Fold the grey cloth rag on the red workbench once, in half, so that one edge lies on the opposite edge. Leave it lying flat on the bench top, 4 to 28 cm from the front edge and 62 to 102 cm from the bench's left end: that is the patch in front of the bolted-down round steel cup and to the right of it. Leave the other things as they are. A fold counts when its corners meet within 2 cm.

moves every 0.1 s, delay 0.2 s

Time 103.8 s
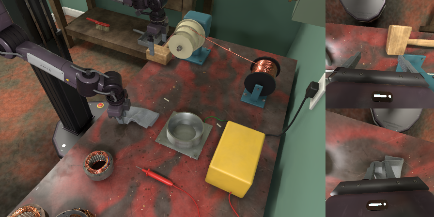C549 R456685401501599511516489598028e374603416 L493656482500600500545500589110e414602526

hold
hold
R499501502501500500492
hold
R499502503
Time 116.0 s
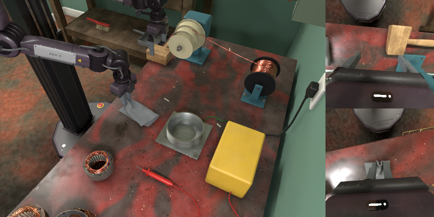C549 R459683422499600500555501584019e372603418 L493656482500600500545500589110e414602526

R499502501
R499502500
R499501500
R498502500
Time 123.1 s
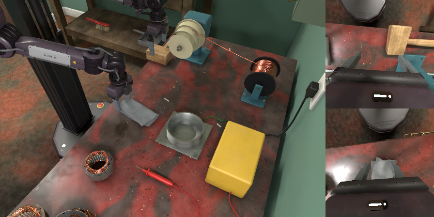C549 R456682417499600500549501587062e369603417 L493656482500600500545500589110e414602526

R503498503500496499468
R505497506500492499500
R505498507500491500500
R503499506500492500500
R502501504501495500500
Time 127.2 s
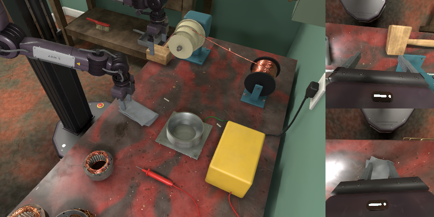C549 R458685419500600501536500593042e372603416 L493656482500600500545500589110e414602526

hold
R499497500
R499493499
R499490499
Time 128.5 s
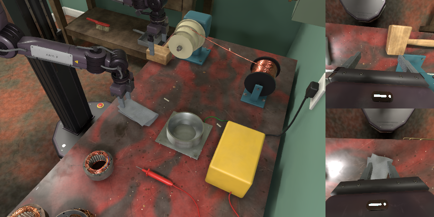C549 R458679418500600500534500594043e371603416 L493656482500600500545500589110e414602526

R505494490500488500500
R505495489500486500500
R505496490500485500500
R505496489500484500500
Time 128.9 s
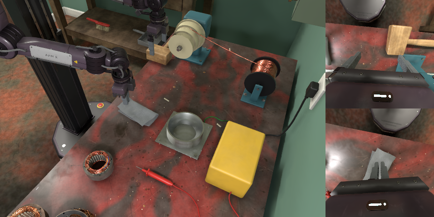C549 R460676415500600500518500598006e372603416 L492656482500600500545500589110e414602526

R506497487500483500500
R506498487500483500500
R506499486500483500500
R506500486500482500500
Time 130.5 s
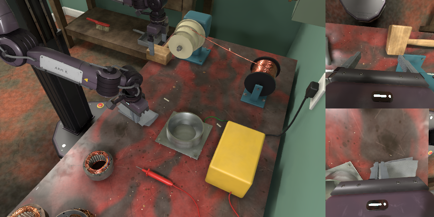C549 R472678392500600500424500564006e391597399 L492656482500600500545500589110e413602526

R501502497
hold
R499499500
hold
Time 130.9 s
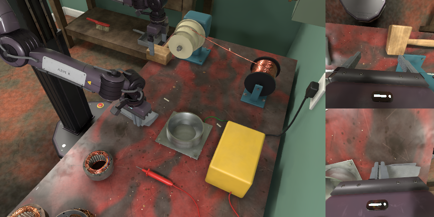C549 R473679390500600500418500557006e393596397 L492656482500600500545500589110e413602526

hold
R501501501
R502504502
R502504502
R502504501
R502504501
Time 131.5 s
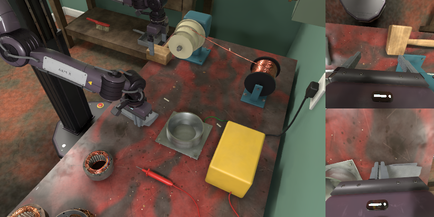C549 R474681390500600500418500557006e394595397 L492656482500600500545500589110e413602526

R502504501
R501503502
R501502501
R500502501
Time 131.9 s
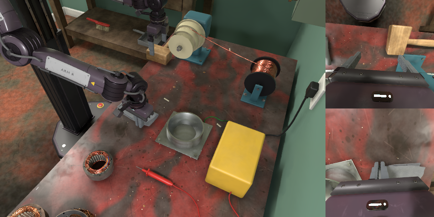C549 R475683390500600500418500558006e396595396 L493656482500600500545500589110e413602526

R499501501
R499501500
R499501500
R499501500
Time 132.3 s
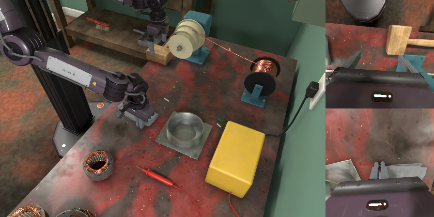C549 R475684391500600500418500558006e396594396 L493656482500600500545500589110e413602526

R499501501
R499501501
R499502500
R499502500
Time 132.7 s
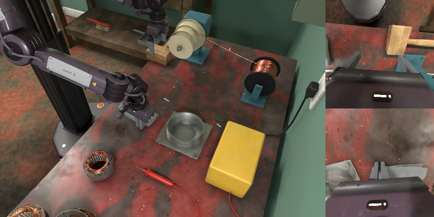C549 R475685391500600500418500557006e397594396 L492656482500600500545500589110e413602526

R499502501
R499502501
R499499500
hold
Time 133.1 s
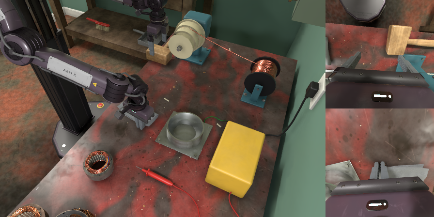C549 R475686390500600500418500558006e397594396 L492656482500600500545500589110e413602526

hold
hold
hold
hold
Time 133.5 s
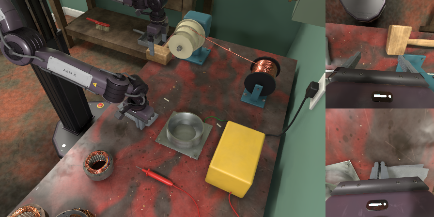C549 R475686390500600500418500558006e397594396 L492656482500600500545500589110e413602526

hold
R499500501
R499501501
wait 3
R499501500
R501501500
R503500499
R504500498
R503501498
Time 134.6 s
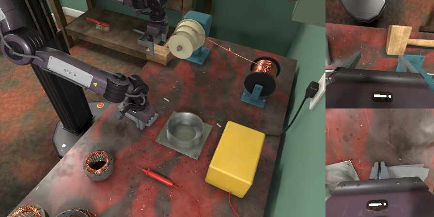C549 R476686390500600500418500558006e398594396 L492656482500600500545500589110e413602526

R503501499
R503500499
R503500498
R503501498
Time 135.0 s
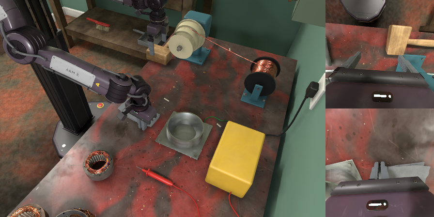C549 R478686390500600500418500557006e400593396 L492656482500600500545500589110e413602526

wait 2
R499500500
hold
R499499500
R499496500
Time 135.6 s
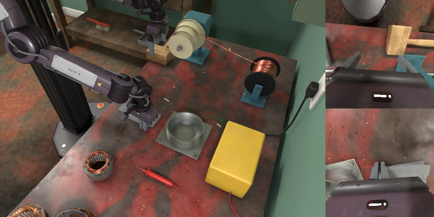C549 R479686389500600500418500557006e401592396 L492656482500600500545500589110e413602526

R499494500
R499491500
R499490500
hold
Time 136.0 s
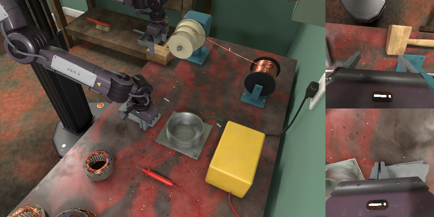C549 R479683389500600500418500558006e400593396 L493656482500600500545500589110e413602526

hold
hold
hold
R497499502500500499540
R494498504500499499540
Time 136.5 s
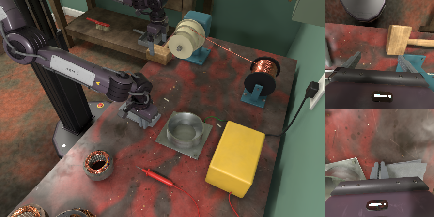C549 R479682389500600500418500558006e400593396 L492656482500600500545500589110e413602526

R489499507500499500540
R486499510500499500540
R483499511499499500540
R482499511499499500540
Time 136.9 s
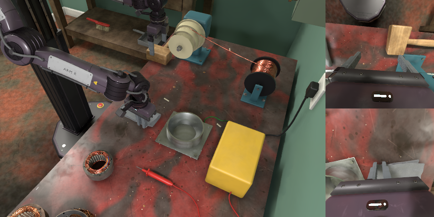C549 R477682390501600500418501557021e397594396 L493656482500600500545500589110e413602526

R483499511500499500539
R485499510
R489499507500499500500
R493499505
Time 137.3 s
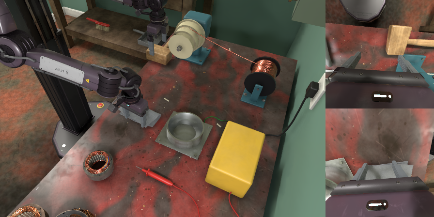C549 R469682396501600499417501556086e387598398 L492656482500600500545500589110e413602526

R496500503
hold
R499499500
hold
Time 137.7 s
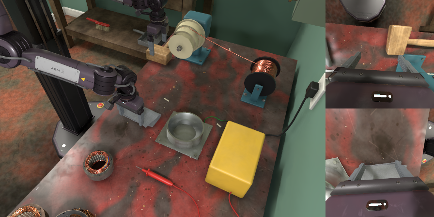C549 R466682398501600499416501555089e385598398 L493656482500600500545500589110e413602526

hold
R498499502500498500500
R497500503501497500500
R495500504500496499500
R494500505499494498500
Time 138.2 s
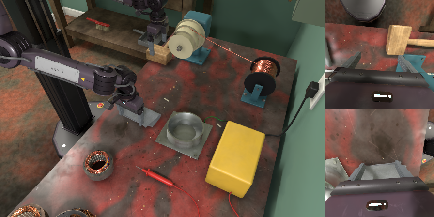C549 R466682398501600499415501553089e385598398 L493656482500600500545500589110e413602526

R494501505499494499500
R496501503499496499500
R498501502
hold
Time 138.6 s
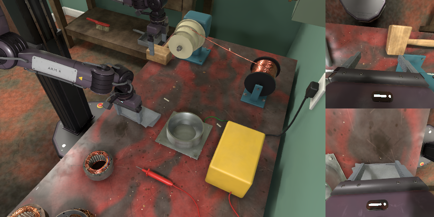C549 R464682400502600499411503546089e382598397 L492656482500600500545500589110e413602526

hold
R499499501
hold
R498501502
R498503502
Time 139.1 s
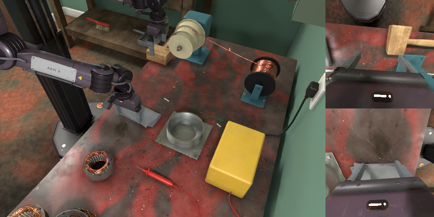C549 R463682400503600498411503546089e381598397 L493656482500600500545500589110e413602526

R498503501
R499502501
hold
R500501500
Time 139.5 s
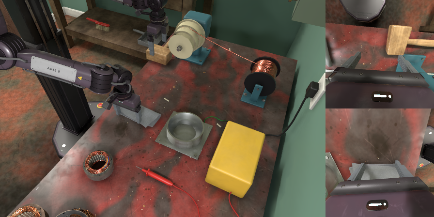C549 R463684401503600498411503546089e381598396 L492656482500600500545500589110e413602526

R500502500
R499502500
R499501500
R499501500
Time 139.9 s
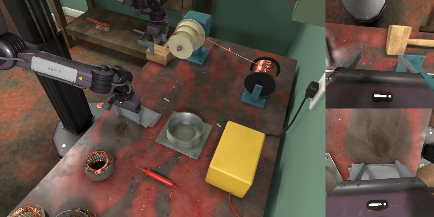C549 R463685401503600498411503546089e382598396 L492656482500600500545500589110e413602526

R499502501
R499502501
R499502500
R499499500
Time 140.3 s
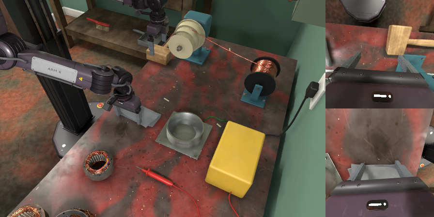C549 R463685401503600498411503546088e382598396 L492656482500600500545500589110e413602526

hold
hold
hold
hold
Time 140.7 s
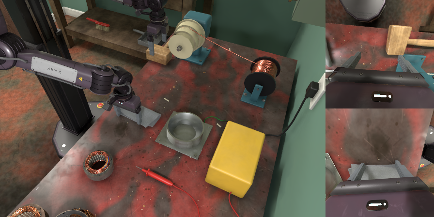C549 R463685401503600498411503546088e382598396 L493656482500600500545500589110e414602526

hold
hold
R499501501
R499502501
hold
R499502500
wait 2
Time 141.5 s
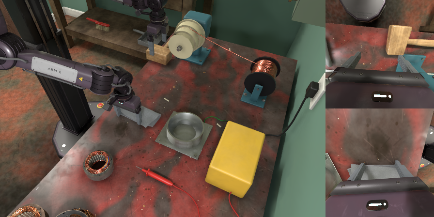C549 R463685401503600498411504546089e382598396 L492656482500600500545500589110e413602526

hold
R499501500500500500510
R500501500
R501502499
R502501499
R502501499
hold
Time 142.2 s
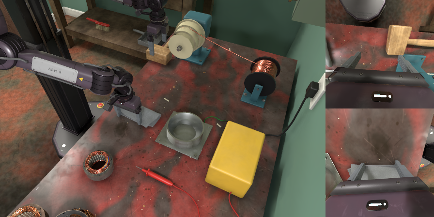C549 R464685400503600499411504546092e383598396 L492656482500600500545500589110e414602526

hold
R499501500500500500500
hold
hold
R500501500500500500511
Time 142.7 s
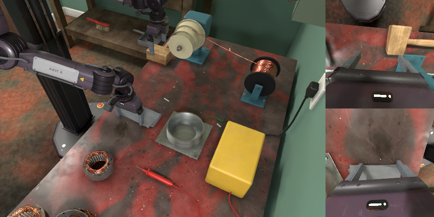C549 R464685400503600499411503546098e383598396 L492656482500600500545500589110e414602526

R501502500
R502501499
R502501499
R502502499
hold
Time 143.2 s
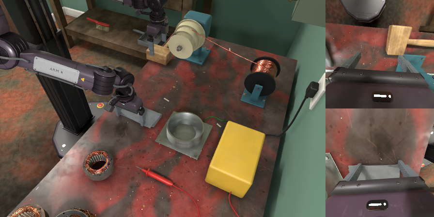C549 R465686400503600499411503545109e384598396 L492656482500600500545500589110e414602526

hold
R499501500
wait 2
R499499500
R499497500
R499495499
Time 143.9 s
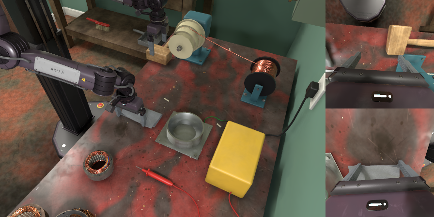C549 R465685399503600499411503545109e384598396 L492656482500600500545500589110e414602526

R498491498
R498487498
R498485498
R498483498
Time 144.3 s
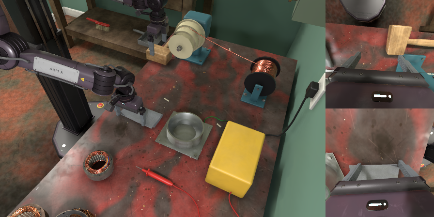C549 R465683399503600499411503545109e383598396 L493656482500600500545500589110e414602526

R498482498
R498484499
R498488499
R499494500
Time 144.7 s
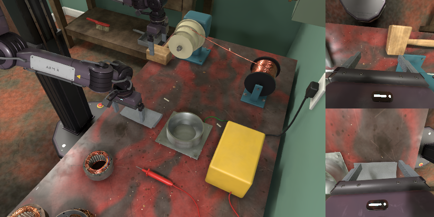C549 R465675398503600499411503545109e381599398 L492656482500600500545500589110e413602526

hold
hold
hold
Re499502505
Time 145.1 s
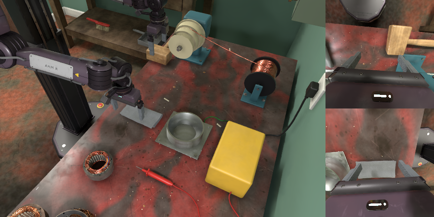C549 R464673397503600499411503546109e382599399 L493656482500600500545500589110e413602526

Re496504514
Re494505518
Re494504517
Re494504516
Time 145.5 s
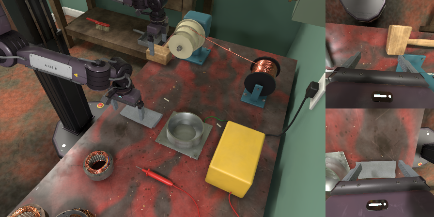C549 R464673397503600499411503545109e380601404 L493656482500600500545500589110e413602526

Re495503514
Re495502513
Re496501512
Re497501511
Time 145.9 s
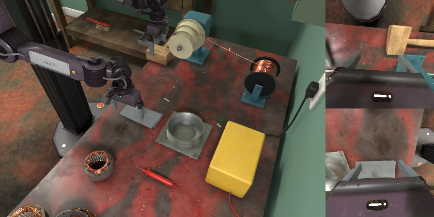C549 R464673397503600499411503546109e377602411 L493656482500600500545500589110e414602526

R498496499
R497492499
R496487497
R494481496
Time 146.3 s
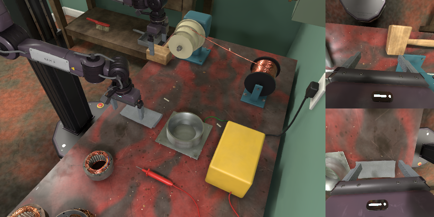C549 R464671397503600499411503545109e375602415 L493656482500600500545500589110e414602526

R493476495
R492473494
R492472493
R493472493
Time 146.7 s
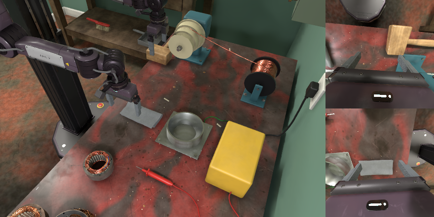C549 R461661395503600499411503546109e373603419 L492656482500600500545500589110e414602526

R494474493
R494476494
R495481496
R496488498
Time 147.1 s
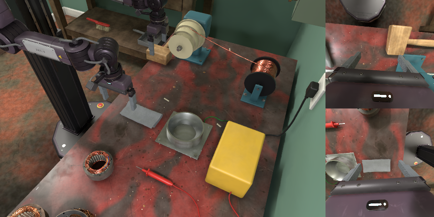C549 R459650392503600499411503545109e374602424 L493656482500600500545500589110e414602526

R497494499
hold
hold
hold
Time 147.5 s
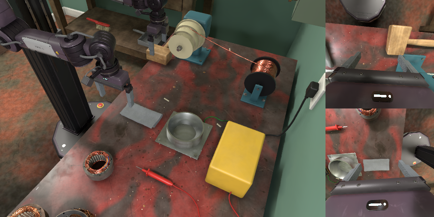C549 R458647391503600499411503545109e374602425 L493656482500600500545500589110e414602526

hold
hold
hold
hold
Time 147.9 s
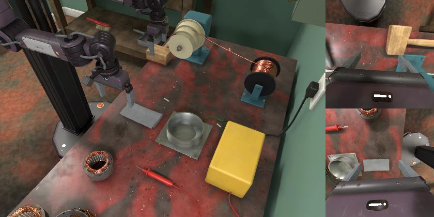C549 R458647391503600499411503546109e374602425 L493656482500600500545500589110e414602526

hold
hold
